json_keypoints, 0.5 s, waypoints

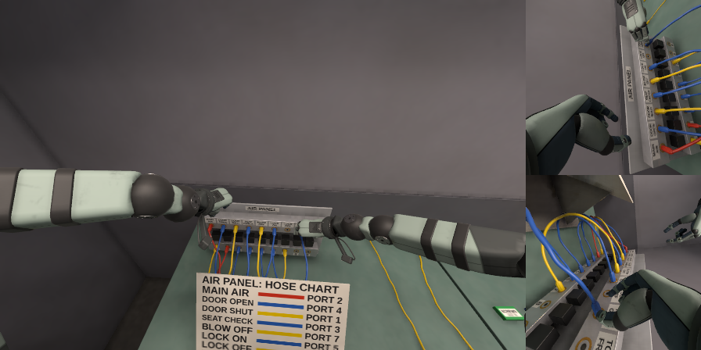R 550 -91 1057, 51 12 -85, -5 99 11, 17, tips 12 19 104, 13 60 106, 6 37 62, -8 34 56. L 497 180 1202, 35 32 -88, -77 63 -8, 17, tips 12 -19 105, 13 -60 105, 5 -36 62, -8 -34 55. Base. Camera 142 9 1594, 81 9 -58, 11 -99 0
{"right": {"points": [488.2, -104.9, 1159.5, 550.5, -109.0, 1055.3, 548.6, -72.4, 1059.3], "thumb": [12.0, 18.8, 104.4], "index": [12.9, 59.9, 105.6], "middle": [5.7, 36.6, 62.0], "ring": [-8.3, 33.9, 55.6]}, "left": {"points": [455.2, 141.0, 1307.3, 482.9, 191.3, 1200.4, 511.4, 167.9, 1203.2], "thumb": [12.5, -18.7, 104.7], "index": [12.5, -60.1, 105.4], "middle": [5.1, -36.4, 62.1], "ring": [-8.3, -33.7, 55.1]}, "base": [0.0, 0.0, 0.000]}

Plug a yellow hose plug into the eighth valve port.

{"right": {"points": [488.4, -189.6, 1178.5, 531.5, -201.9, 1065.7, 534.9, -165.2, 1069.1], "thumb": [12.2, 19.2, 104.4], "index": [12.7, 60.1, 104.9], "middle": [5.7, 36.6, 62.1], "ring": [-8.3, 33.8, 55.1]}, "left": {"points": [455.4, 140.5, 1307.4, 482.6, 191.2, 1200.3, 512.1, 167.1, 1203.2], "thumb": [12.2, -18.5, 104.8], "middle": [5.0, -36.2, 62.8], "ring": [-8.5, -33.8, 54.3]}, "base": [0.1, -0.1, 0.000]}
